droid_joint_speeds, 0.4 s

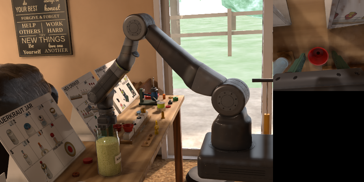R joints 8 59 74 0 46 -11, 618 -143 826, 0 0 -100, 5 -100 0, 74. Torso joints 492. Base. Camera -12 1274 1409, 31 -92 -23, -95 -30 -7

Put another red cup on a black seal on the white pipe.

[0.00, 0.00, -0.01, 0.00, 0.01, 0.00, 0.56, 0.000, 0.000, 0.000, 0.000]
